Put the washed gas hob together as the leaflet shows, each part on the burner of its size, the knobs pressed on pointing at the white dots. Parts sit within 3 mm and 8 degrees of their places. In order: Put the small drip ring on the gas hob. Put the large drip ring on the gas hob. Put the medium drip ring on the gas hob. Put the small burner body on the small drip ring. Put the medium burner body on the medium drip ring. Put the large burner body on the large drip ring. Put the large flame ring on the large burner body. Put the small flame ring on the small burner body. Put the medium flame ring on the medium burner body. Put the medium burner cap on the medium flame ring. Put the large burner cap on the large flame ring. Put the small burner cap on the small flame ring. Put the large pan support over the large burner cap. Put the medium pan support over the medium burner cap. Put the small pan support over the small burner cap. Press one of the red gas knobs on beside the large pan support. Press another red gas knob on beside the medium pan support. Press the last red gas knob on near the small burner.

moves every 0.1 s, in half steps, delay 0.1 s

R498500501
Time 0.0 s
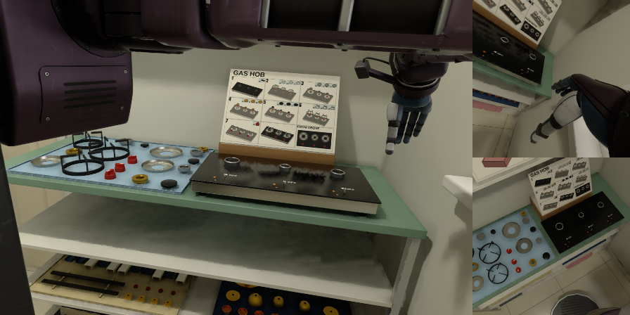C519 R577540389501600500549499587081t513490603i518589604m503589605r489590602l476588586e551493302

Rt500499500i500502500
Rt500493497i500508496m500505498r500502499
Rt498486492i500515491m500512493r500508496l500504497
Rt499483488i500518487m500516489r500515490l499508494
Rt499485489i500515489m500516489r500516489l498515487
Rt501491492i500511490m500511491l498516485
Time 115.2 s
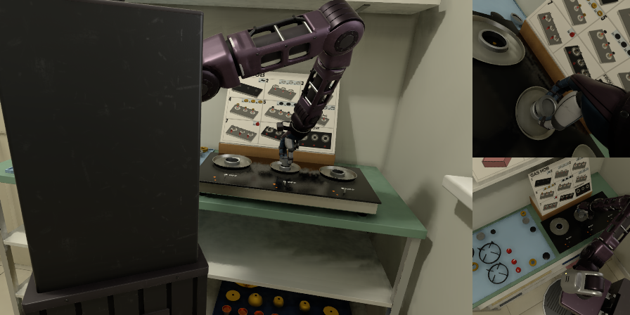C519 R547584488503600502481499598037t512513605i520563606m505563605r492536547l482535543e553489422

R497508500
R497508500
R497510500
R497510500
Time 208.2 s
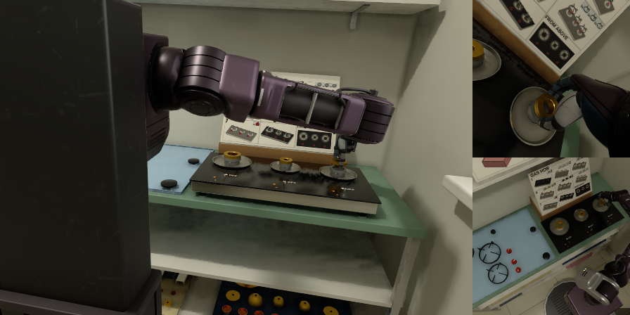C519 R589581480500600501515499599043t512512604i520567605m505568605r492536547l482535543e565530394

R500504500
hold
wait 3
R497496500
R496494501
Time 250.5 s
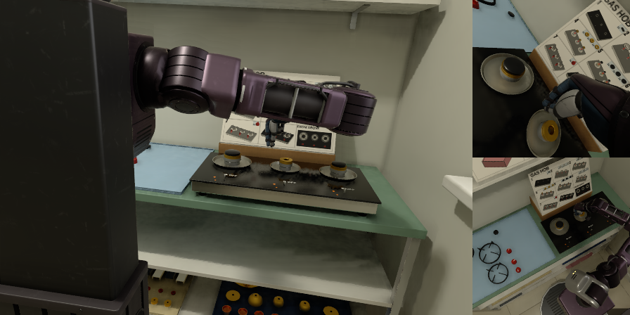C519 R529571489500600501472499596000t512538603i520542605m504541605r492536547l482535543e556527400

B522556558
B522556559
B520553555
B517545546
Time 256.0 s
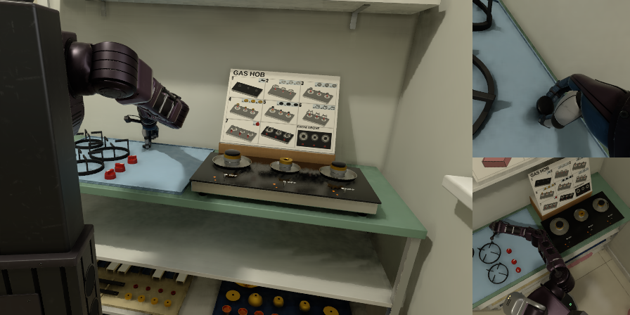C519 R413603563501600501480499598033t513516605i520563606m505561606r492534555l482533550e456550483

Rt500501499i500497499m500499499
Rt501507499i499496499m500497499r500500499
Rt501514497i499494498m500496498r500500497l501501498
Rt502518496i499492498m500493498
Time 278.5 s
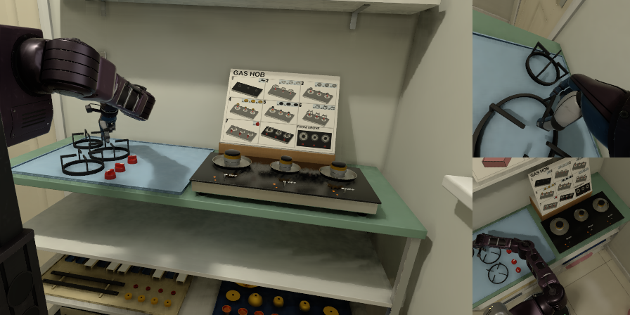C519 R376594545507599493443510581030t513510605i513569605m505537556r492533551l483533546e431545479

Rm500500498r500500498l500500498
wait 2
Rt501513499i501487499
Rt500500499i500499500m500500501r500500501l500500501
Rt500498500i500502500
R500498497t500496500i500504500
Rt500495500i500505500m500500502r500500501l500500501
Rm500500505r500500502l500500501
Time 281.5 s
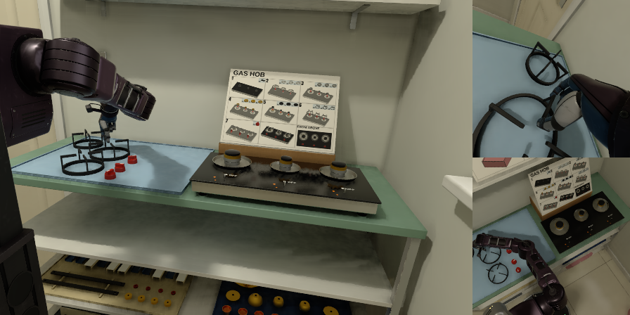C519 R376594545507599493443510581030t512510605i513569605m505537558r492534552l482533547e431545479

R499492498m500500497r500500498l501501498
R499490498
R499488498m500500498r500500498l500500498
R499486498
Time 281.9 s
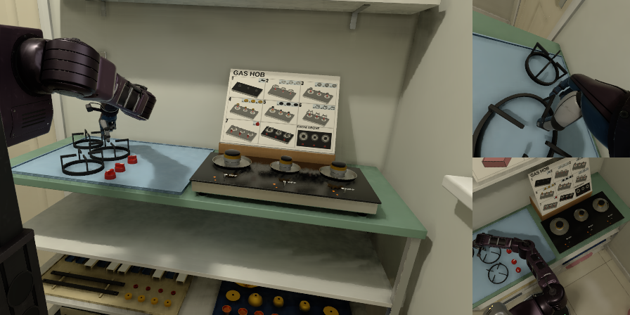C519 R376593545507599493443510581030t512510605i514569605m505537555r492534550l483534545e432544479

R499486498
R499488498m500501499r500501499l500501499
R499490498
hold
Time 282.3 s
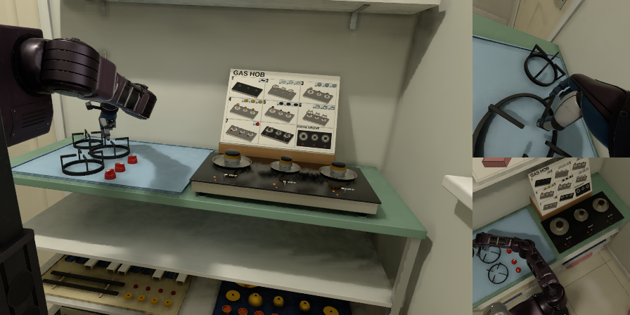C519 R376591545507599493443510581031t512510605i514569605m505537553r492534549l482534544e432544479

hold
Rr500501499l500501499
hold
R497496497
R497488497
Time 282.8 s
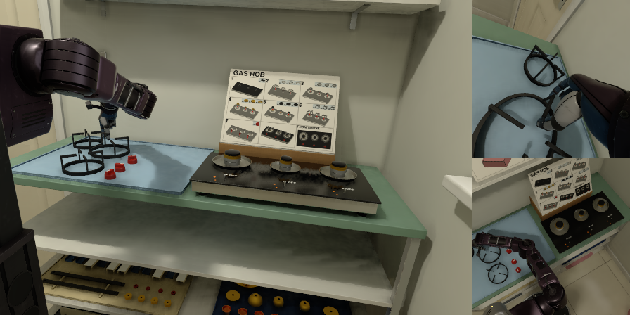C519 R376591545507600493443510581031t512510605i514569605m505538553r492535548l482535543e432543479

R499476498
R499464498
R502456496
R508444494
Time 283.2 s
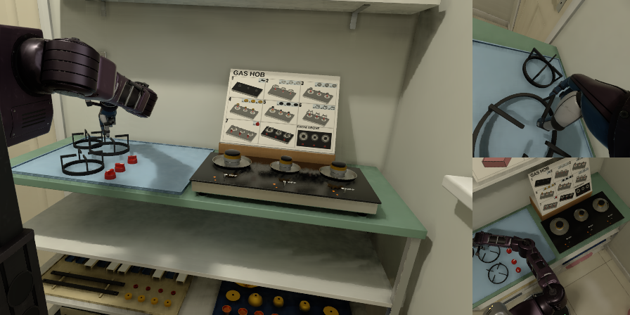C519 R376587545507600493443510581031t512510605i514569605m505538553r492535547l482535542e433542480

R517434489
R535432482t503526495r499501499e547468500
R554434477e567460494
R571446470499498498500e583460484
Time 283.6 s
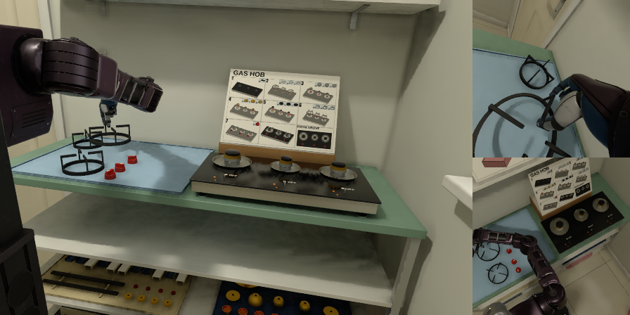C519 R379576544507600493443510581031t513510605i514569605m505538553r492535547l482535542e438537480

R583456466499496498500e589460476
R589470464e592466467
R591478462497496500500
R592484461497496500500
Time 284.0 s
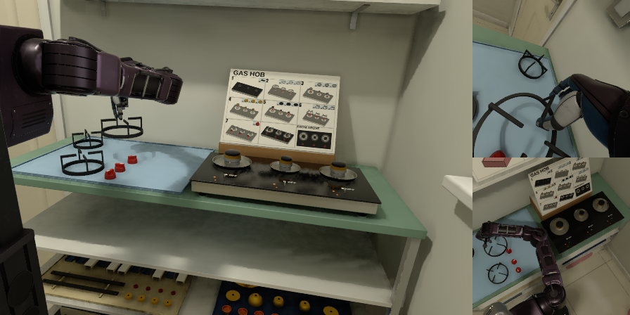C519 R394568538507600494441509580031t514510605i514569605m505538553r491536547l482535542e454530476

R591488459
R589492464498496501500
R583494466e565494450
R576496469
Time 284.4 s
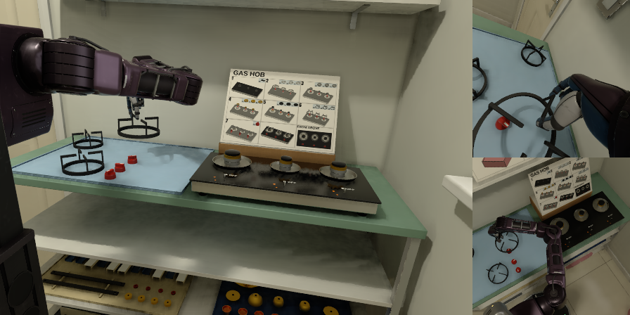C519 R412566531507600493440509579031t514510605i514569605m505538553r491536547l482535542e469529467

R565496473499498498500
R557494474
R549494478499498498500
R543496480499498498500
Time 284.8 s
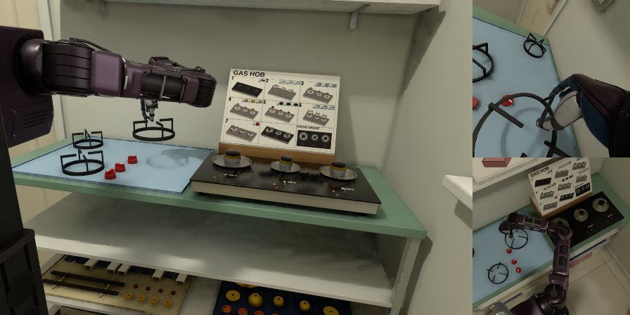C519 R426565526507600494438509578031t514510605i514569605m505538553r491536547l482535542e479528459

R537498482
R529498484
R521498488
hold
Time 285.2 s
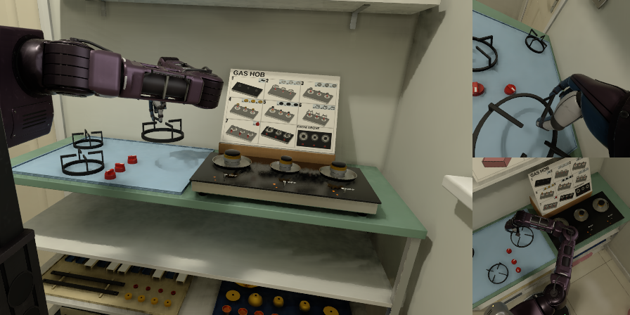C519 R434565522507600493438510578031t514510605i514569605m505538553r491536547l482535542e483528453

hold
R499496498
hold
hold
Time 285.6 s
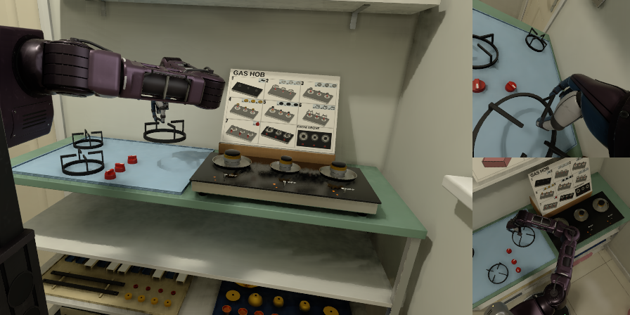C519 R435565522507600493438510578031t514510605i514569605m505538553r491536547l482535542e484528452

B500497499
B498488497
B496476495
B494464492
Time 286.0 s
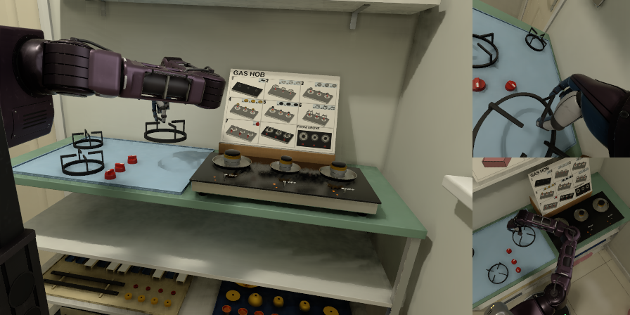C519 R437565521507599493438510578031t514510605i514569605m505538553r491536547l482535542e486528451

B493454490
B492447488
R500498497500498500500 B492445488
B492446488
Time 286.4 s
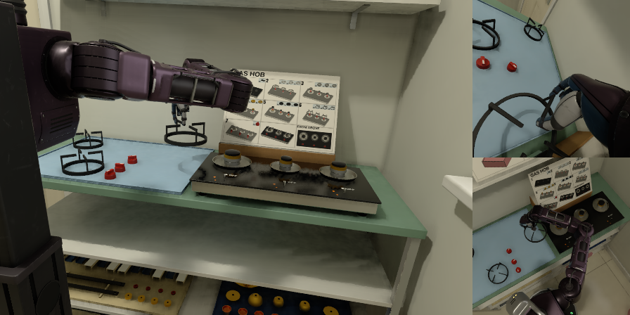C519 R458565515507600493440510579031t514510605i514569605m505538553r491536547l482535542e505528444

B492450489
B493456490
B495467492
B497479495
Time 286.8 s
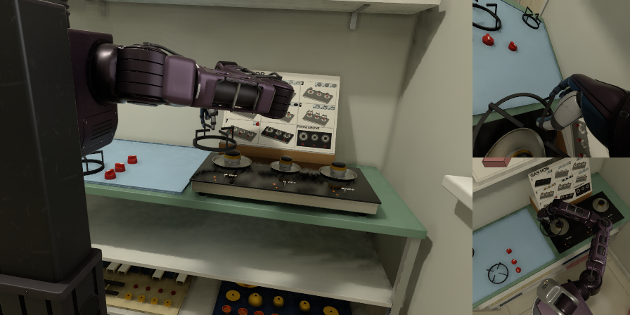C519 R483565507506600493442509581031t514510605i514569605m505538553r491536547l482535542e527528435

B499492498
hold
hold
hold
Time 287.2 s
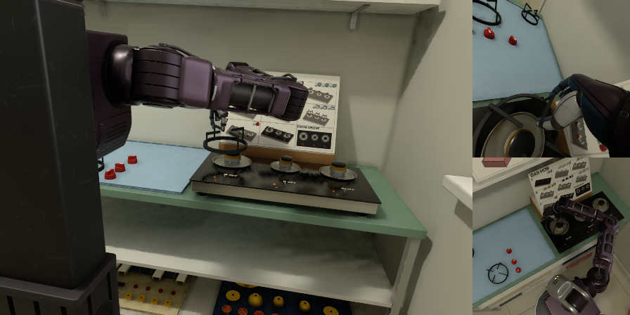C519 R489565505507600493443510581031t514510605i514569605m505538553r491536547l482535542e532528432

hold
hold
hold
hold
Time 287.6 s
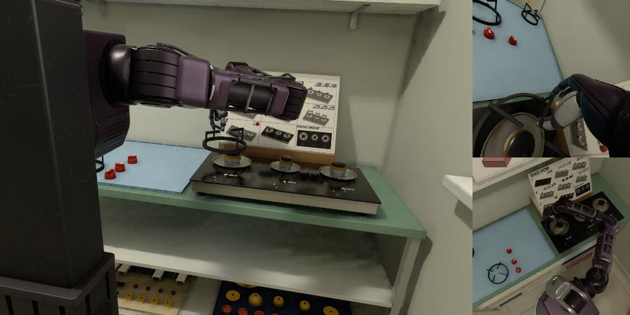C519 R489565505506600493443509581031t514510605i514569605m505538553r491536547l482535542e533528432

R503496497
R512498498499498498500
R520502496
R520510496497498497500t501525495
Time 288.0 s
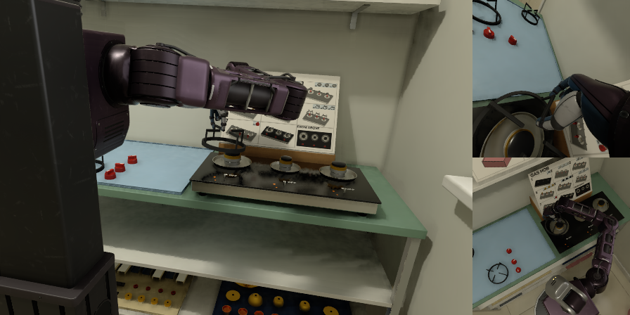C519 R490565505507600493442510581031t514510605i514569605m505538553r491536547l482535542e533528432

R520518496499498496500
R515524496
R510526497499498496500
R507526496
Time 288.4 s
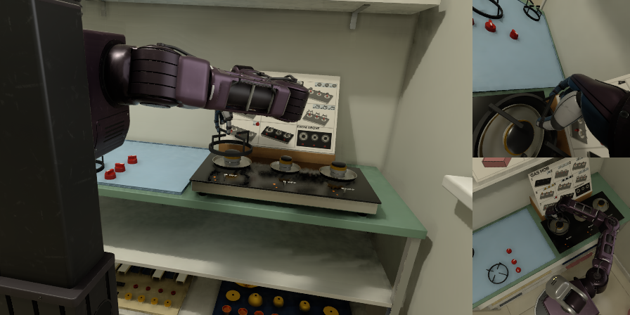C519 R494569504508599492441511580031t513510605i514569605m505538553r491536547l482535542e533529430

R503524497
R499520498
R497516500
R497512500
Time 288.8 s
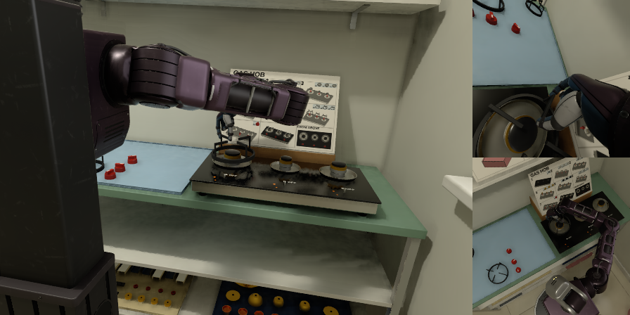C519 R496574504510599492441512580031t513510605i514569605m505538553r491536547l482535542e533531430

hold
hold
hold
hold
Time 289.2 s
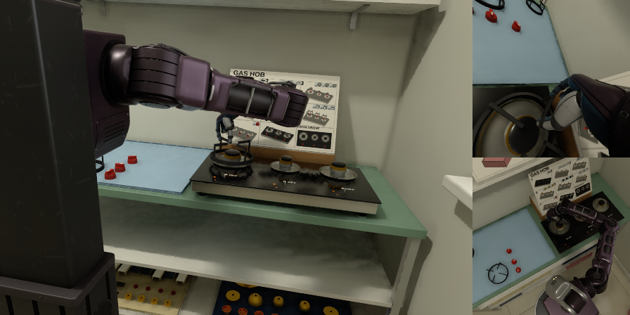C519 R496576504510599492441512580031t513510605i514569605m505538553r491536547l482535542e533532430

R497498497500500497500
R497498497502500496500
R496500495503498495500
R496500495503498495500
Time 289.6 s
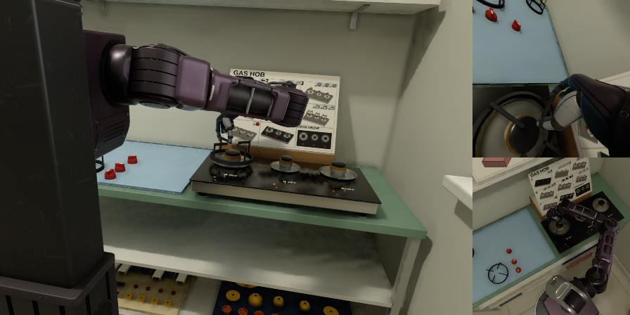C519 R496576504511599493441512580031t513510605i514569605m505538553r491536547l482535542e533532429

R497502497503500495500
R497500497503500495500
hold
R497498497
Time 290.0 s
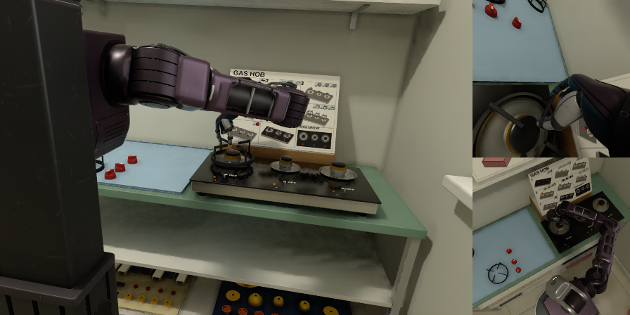C519 R496577504514599495441512580031t513510605i514569605m505538553r491536547l482535542e534532429

hold
hold
hold
R498498501
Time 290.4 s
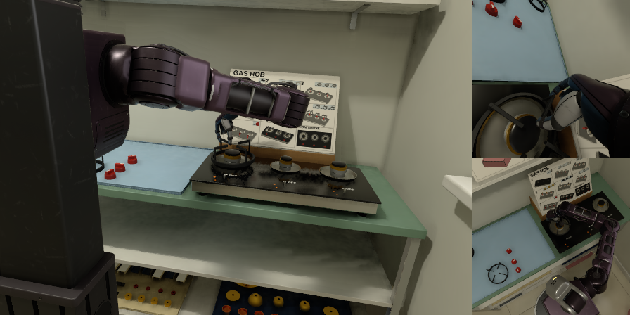C519 R496577504514599496441512580031t513510605i514569605m505538553r491536547l482535542e534532428

hold
R498500501
R499502498
R499504498500500500500
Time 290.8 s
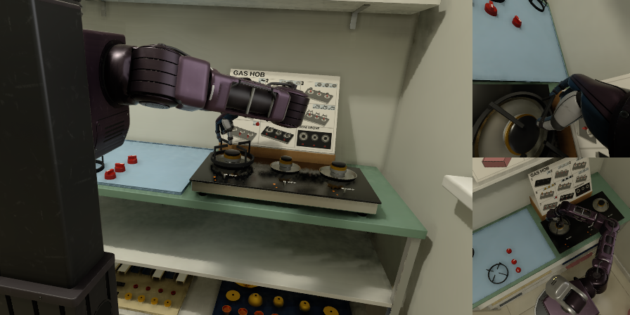C519 R496577504514599496441512580031t513510605i514569605m505538553r491536547l482535542e534532429

R499506498
R499506498
R497506497
R496502498
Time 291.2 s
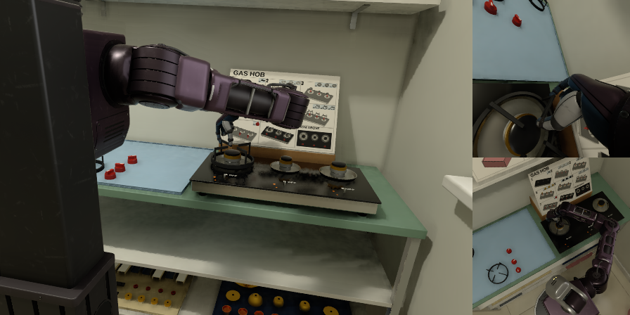C519 R496579504514599496441511580031t513510605i514569605m505538553r491536547l482535542e534533428

hold
hold
hold
R497500497
R495502497
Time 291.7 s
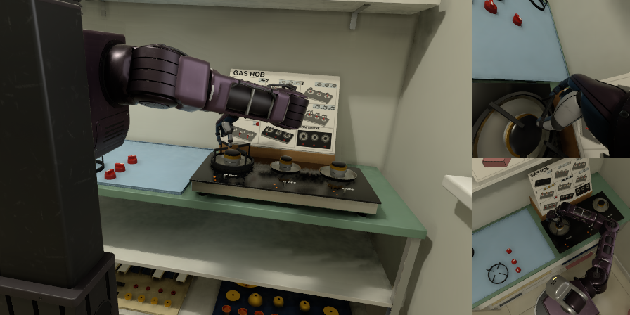C519 R496579504514599496441512580031t513510605i514569605m505538553r491536547l482535542e533533429

R495504497
R496504498
hold
hold
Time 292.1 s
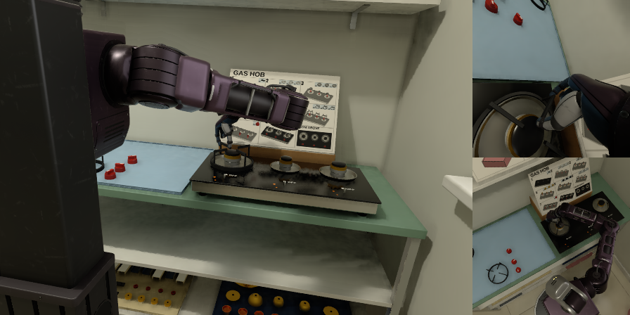C519 R496581504514599496441512580031t513510605i514569605m505538553r491536547l482535542e533534428

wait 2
R499500498500500500500t500519497i501481497
Rt500507500i500493500
Rt500499500i500501500
Rt500497500i500503500
Rt500495500i500505500
Rt500493500i500507500m500499504r500499503l500499503
R497498500t500495500i500504500m500499506l500499502
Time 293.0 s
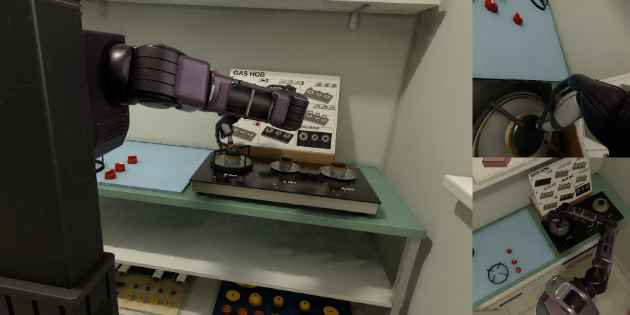C519 R496581504514599496441511580037t513506605i513573606m505538553r491536547l482535542e533534428

Rm500499506r500498506l501498505
Rt499500500m500500505r500499503l500499502
Rl501498503
R497496500m500500502r500500502l500499502
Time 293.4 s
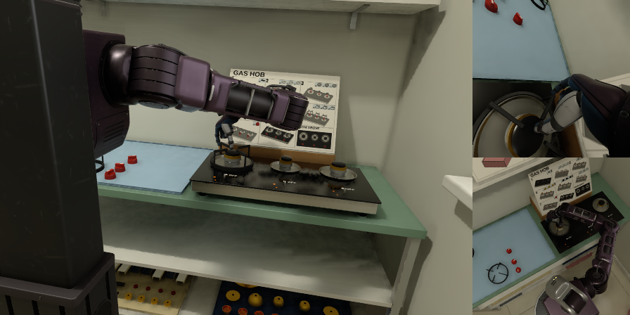C519 R496581504514599496441512580042t513502605i513576605m505536560r491534552l482533547e533534428

R497492500i499500500l501499502
R497484497m500500501
R497472497r500500502l500500501
R497458497
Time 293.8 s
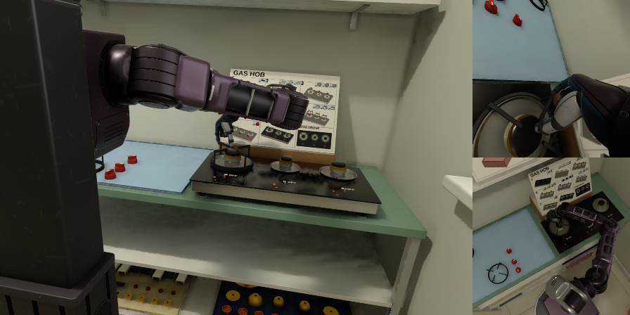C519 R496579504514599496441511580042t512502605i512576605m505536562r491534554l482532549e533533429

R499452498
R499456498l500501501
R499472498
hold
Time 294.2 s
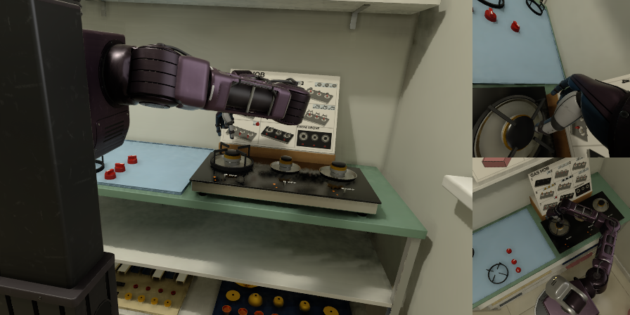C519 R496571504514599496441511580042t512502605i512576605m505536562r491534555l482533550e534530429

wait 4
R497500500
hold
hold
R497498500 B500504500
B500515500
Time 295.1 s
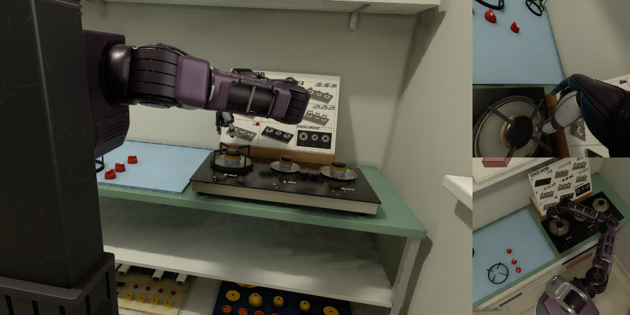C519 R496570504514599496441512580042t512502605i512576605m505536562r491534555l482533550e534530429

B501530500
B501544500
B502554501
B502559501
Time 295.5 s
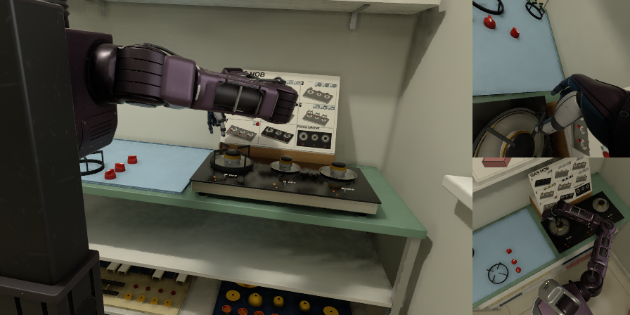C519 R485570506513599496441511580042t512502605i512576605m505536562r491534555l482533550e523530432

B502558501
B501553500
B501542500
B500528500
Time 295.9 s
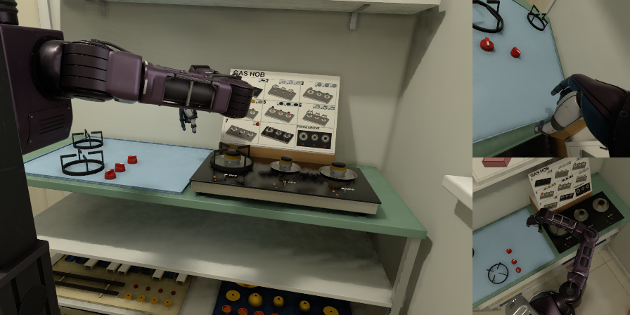C519 R461570511514599496441512580042t512502605i512576605m505536562r491534555l482533550e500530436

hold
hold
hold
hold
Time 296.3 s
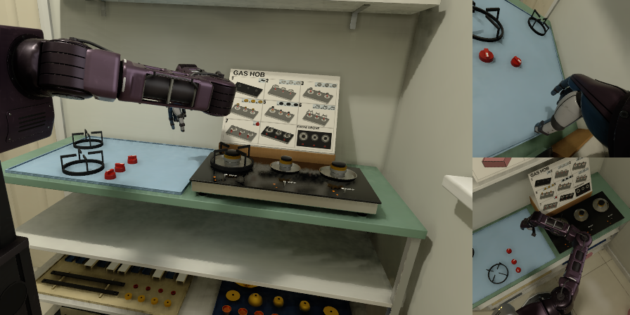C519 R454570512514599496441512580042t512502605i512576605m505536562r491534555l482533550e493530437

hold
hold
R482498497i500498500
R469500494t501508500i501490500m500500499r500500499l500500499
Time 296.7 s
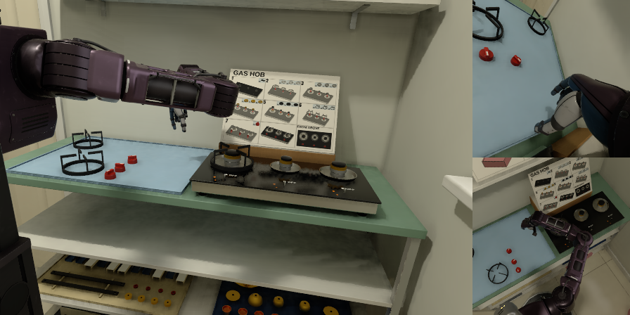C519 R454570512514599496441512580042t512502605i512576605m505536562r491534555l482533550e493530437

R447500495498500501500t500501500i500497500m499500500r501500500l501500500
R428500494t501511500i501489500m500500498r500500499l500500499
R407502493500500503500t500498500i500504500m500500501r500500501l500500501
R393506492500500503500
